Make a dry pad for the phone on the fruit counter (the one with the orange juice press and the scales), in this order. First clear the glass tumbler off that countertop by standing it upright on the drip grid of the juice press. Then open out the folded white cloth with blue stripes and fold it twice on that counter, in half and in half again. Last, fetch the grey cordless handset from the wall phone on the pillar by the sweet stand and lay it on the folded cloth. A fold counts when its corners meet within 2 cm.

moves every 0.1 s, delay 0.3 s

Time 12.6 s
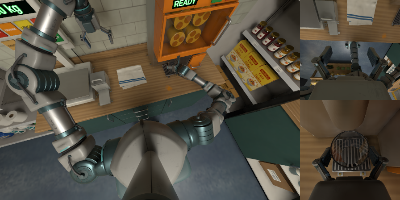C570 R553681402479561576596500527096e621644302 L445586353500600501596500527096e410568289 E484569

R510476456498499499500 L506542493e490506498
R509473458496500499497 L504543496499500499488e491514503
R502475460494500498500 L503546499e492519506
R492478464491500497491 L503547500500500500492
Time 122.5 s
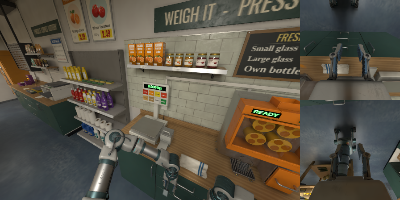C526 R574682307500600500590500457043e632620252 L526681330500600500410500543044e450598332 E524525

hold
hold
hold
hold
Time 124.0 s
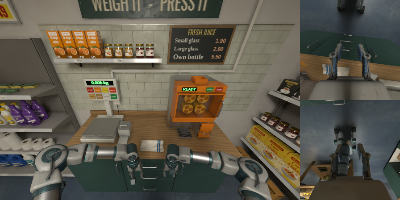C529 R534680328500600500600500497043e610619300 L486680326512599493401511491044e409599301 E500528

L541477484474466474500e483524497
L542470491469462472500e482527496
L539464502468460471500e482530495
L532464512472463470500e482535494
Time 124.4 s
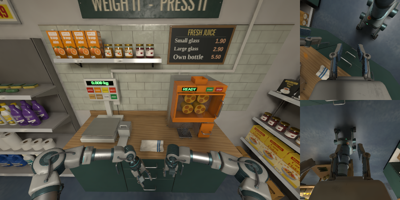C529 R534680328500600500600500497043e610619300 L501676318547585478420531448044e405604301 E500528

L524469519480468471500e484537494
L516474523489471473500e486539493
L508479524497473475500e487538492
L499482525501473478500
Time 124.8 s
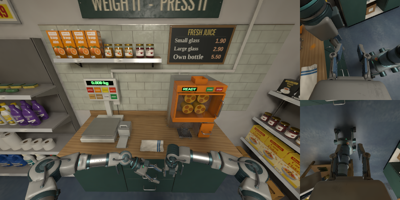C529 R534680328500600500600500497043e610619300 L517662321587547488475522406044e398615299 E500528

L490486526502471482500
L481489526501470485500
L473493526500470488500
L467498524500470490500
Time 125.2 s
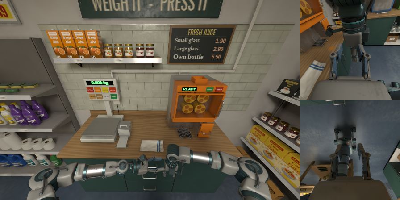C529 R534680328500600500600500497043e610619300 L519654332596515524521518404044e392629295 E500529

L462503520499471493500e492530484
L458507516497472495500e492528483
L457509512497473497500e494523485
L458511507497475499500e495519487
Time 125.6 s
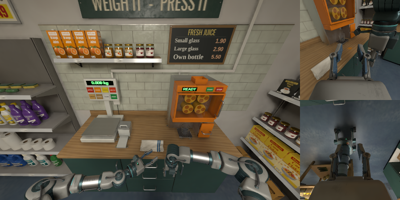C529 R534680328500600500600500497043e610619301 L507652343578501563563510423044e388641290 E500528

L460512504496477501500e496516488
L464511501496480501500e497514489
L469509498497483502500e498511491
L475508496497487502500e498509493
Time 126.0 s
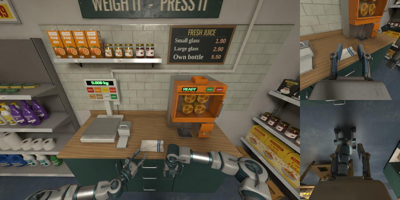C529 R534680328500600500600500497043e610619301 L489657348549503587587505451044e384651283 E500529

L481505497498490502500e499507495
L488503498499493502500
L494500498
hold
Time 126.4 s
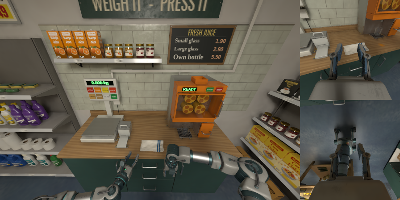C529 R534680329500600500600500497043e610619301 L476662347528509595596505471044e383655278 E500528

L500499499500499500500
hold
hold
hold
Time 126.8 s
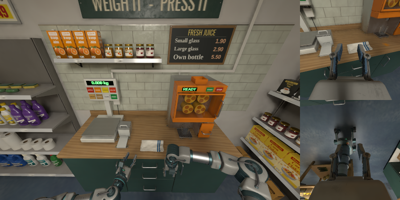C529 R534680329500600500600500497043e610619301 L474663347524510597597506475044e382657277 E500528

hold
L502498498
hold
L501498499
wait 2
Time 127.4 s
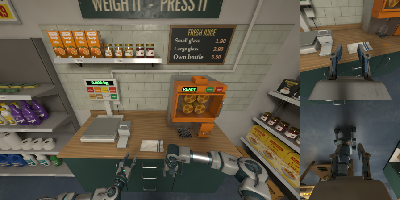C529 R534680329500600500600500497043e610619301 L474663347523510597597506476044e383657277 E500528

hold
Le502513494
Le505528486
L501499498e508534483
Le510535482
Le513536480
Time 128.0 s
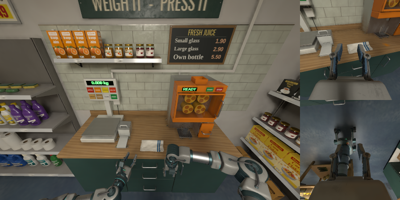C529 R534680329500600500600500497043e610619301 L474663347524510597597506476044e383659276 E500528

L501498499e516537479
Le520537479
Le524537478
L500498499e528537477
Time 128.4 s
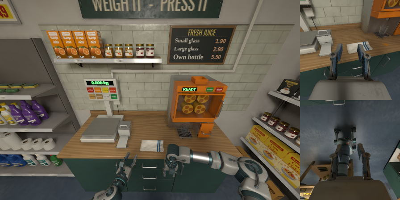C529 R534680329500600500600500497043e610619301 L474663347524511597597505476044e387674268 E500529

Le532536477
Le536534477
Le540531477
Le544528478
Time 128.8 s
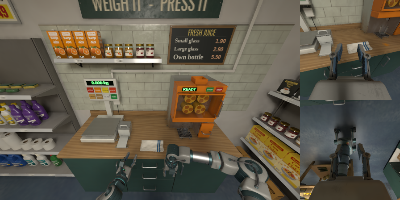C529 R534680329500600500600500497043e610619301 L474663347524511597597505475044e397690259 E500528

Le547525479
L500498499e550521480
Le552517481
Le546512485
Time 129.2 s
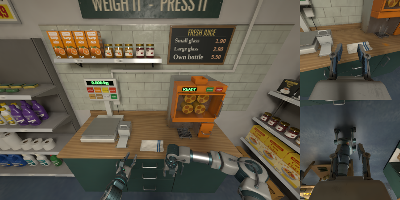C529 R534680329500600500600500497043e610619301 L474663347524511597597505475044e414703249 E500528

hold
hold
hold
hold
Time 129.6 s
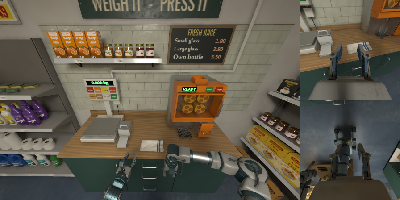C529 R534680329500600500600500497043e609619301 L474663347524510596597505475044e434710241 E500528

R497499498500501501500
R493499496499503504500
R488499493497506507500
R482499490496510511500e504505498
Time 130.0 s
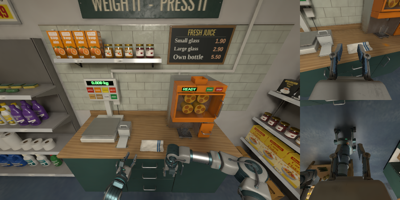C529 R534680329500600500600500497043e609619301 L474663347524510597597505476044e436711241 E500528

R475498488494513515500e504506498 Le503500500
R470495485492516518500e505509497
R466491484489520521500e506512496
R462485484485523524500e507514495 L499498499
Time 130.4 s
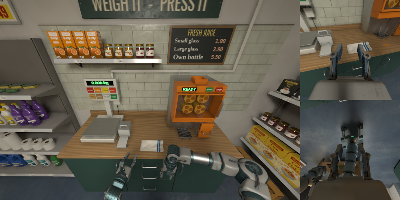C529 R528681326487599496598513485043e610621301 L474663347524510597597505476044e435711240 E500528

R460479484481526526500e508516494
R459472485477529527500e510515493
R461464489473531528500e510516492
R465456495468532530500e512518490
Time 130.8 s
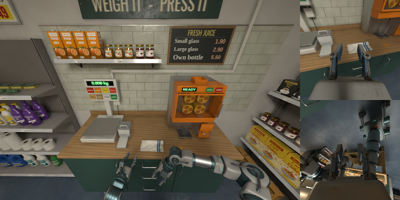C529 R513677319454588487580535451043e613625299 L474664347524510597597505476044e436711240 E500528

R472449502463533532500
R480446510458533533500
R490445517454532533500
R499450523451530533500
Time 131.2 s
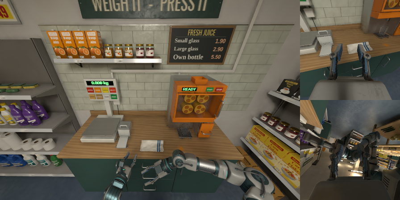C529 R497660316417554487532527409043e617630296 L474663347524510597597505476044e436711240 E500528

R507457528447528534500
R516466533445526536500
R523478535446524536500e507525487
R524493530448520535500e504519490
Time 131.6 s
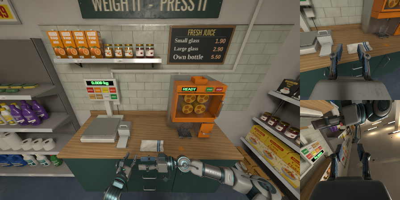C529 R493638324401507510488461409043e622636291 L474663347524510597597505476044e436711240 E500528

R522505523451516534500e501517493
R521513519455514533500e501517494
R523518518458514533500e500515495
R525521515461514533500e500513495
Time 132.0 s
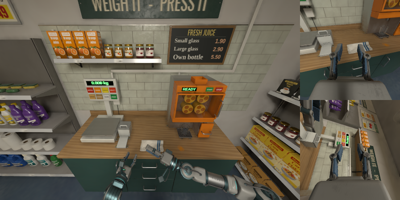C529 R503632338414482548503405470043e625644286 L474663347524510597597505476044e436711240 E500528

R526524511464514532500e500512495
R526526508467515531500e499511496
R525527505471515529500e499510496
R524526502476514526500e499509496
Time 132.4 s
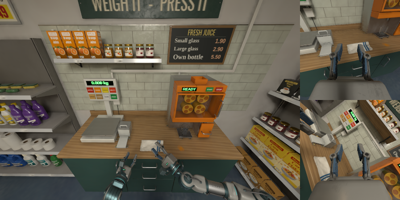C529 R513640346435484575549416525043e625650283 L474663347524510597597505476044e436711240 E500528

R523524500479514523500e499508496
R520522498482513521500e499507497
R517518497485512518500e499506498
R514516496488510514500e499506498
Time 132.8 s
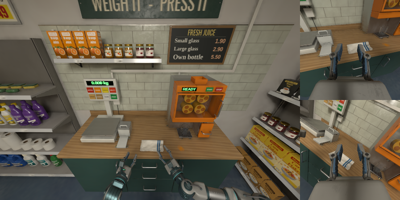C529 R525652349457496590582458538043e626654281 L474663347524510597597505476044e436711241 E500528

R511512496492508511500e499504499
R508508497494506508500e499502500
R504504498496504504500e499502500
R501501498e499501500
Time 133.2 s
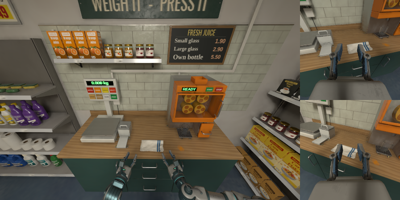C529 R532661348472507596595487529043e626657279 L474663347524510597597505476044e436711240 E500528

Re499500501
R499499499500500500500
hold
R499498499
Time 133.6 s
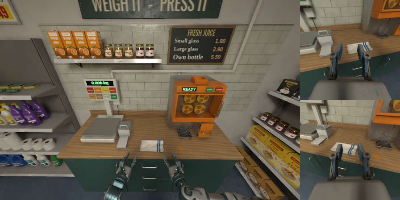C529 R534663347476510596597494525043e626657279 L474663347524510597597505476044e436711240 E500528

Re498512495
Re495526487
Re492534483
Re490536481
Re487536481
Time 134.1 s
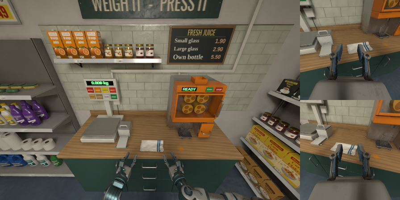C529 R534663347476510596597494525043e625659278 L474663347524510597597505476044e436711241 E500528

R498499499e483536480
Re480537479
Re476538477
R499499498e472537476
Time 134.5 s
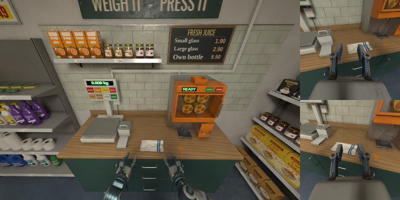C529 R534663347475511596597494525043e621674270 L474663347524510597597505476044e436711241 E500528

Re468535476
Re464534476
Re460532477
Re456529477
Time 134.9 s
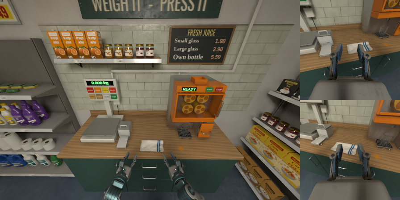C529 R534663347476511596597494525043e611690260 L474663347524510597597505476044e436711241 E500528

Re453525478
Re450521479
Re448517480
R499499499e452512484
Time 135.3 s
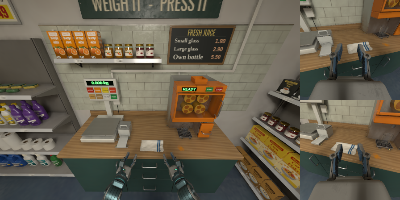C529 R534663347476510596597495525043e595703250 L474663347524510597597505476044e436711241 E500529

Re471506491
R499499499500500500500
hold
hold
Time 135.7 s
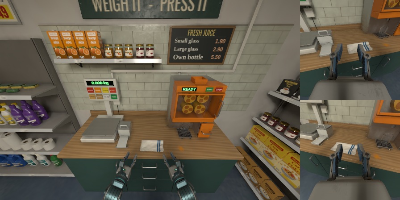C529 R534663348476510597597495525043e574711242 L474663348524510597597505476044e436711241 E500528

hold
B500500499
B501498496
B503496491
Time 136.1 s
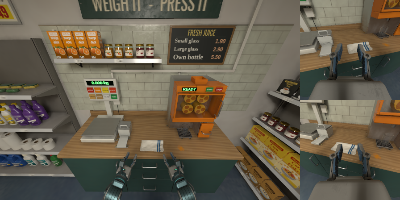C529 R534663348476510596597495525043e572711241 L474663348524510597597505476044e436711241 E500528

B505494486
B506493482
B507491477
B509489473
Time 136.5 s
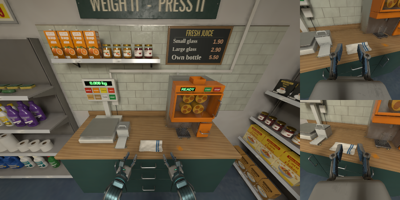C529 R535663348476510597597494525043e573711242 L474663348524510597597505476044e437711241 E500528

B510487468
B511485464
B512483460
B514481455
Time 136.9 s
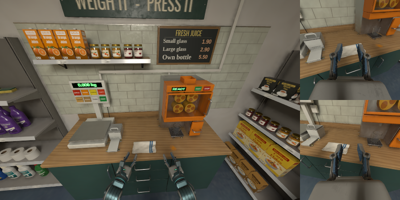C529 R535663348476510597597494525043e572711242 L474663348524510597597505476044e437711240 E500528

B515480451
B516479448
B517477444
B518475440
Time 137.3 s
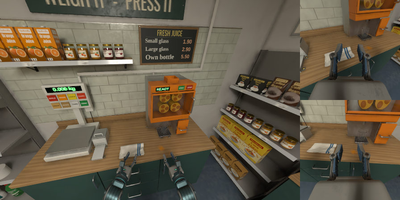C529 R535663348476510597597494525043e572711242 L475663348524510597597505476044e436711239 E500528

B519474437
B520472434
B521471431
B522470428
